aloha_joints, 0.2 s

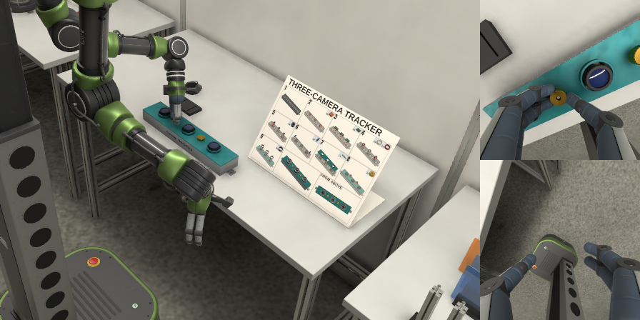R joints 84 -18 103 35 -105 63, 165 -437 102, 0 0 -100, -80 -60 0, 73, tips 0 -46 145, 12 44 147, -12 45 146. L joints -19 13 63 38 -89 69, 468 17 63, 2 1 -100, -57 -82 -1, 16, tips 0 16 145, 12 -17 146, -12 -16 146. Torso joints 816. Base. Camera -489 -1139 1123, 58 51 -63, 71 -70 8
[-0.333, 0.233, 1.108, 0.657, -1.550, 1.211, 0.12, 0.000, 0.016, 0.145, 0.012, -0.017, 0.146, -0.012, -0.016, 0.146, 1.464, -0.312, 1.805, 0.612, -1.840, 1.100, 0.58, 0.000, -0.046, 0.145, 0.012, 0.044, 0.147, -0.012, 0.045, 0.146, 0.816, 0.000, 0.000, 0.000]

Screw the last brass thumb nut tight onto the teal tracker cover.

[-0.383, 0.370, 0.905, 0.430, -1.818, 0.676, 0.01, 0.000, 0.000, 0.138, 0.012, -0.004, 0.141, -0.012, -0.003, 0.141, 1.462, -0.311, 1.805, 0.612, -1.840, 1.102, 0.58, 0.000, -0.045, 0.145, 0.012, 0.044, 0.147, -0.012, 0.045, 0.146, 0.816, 0.000, 0.000, 0.000]
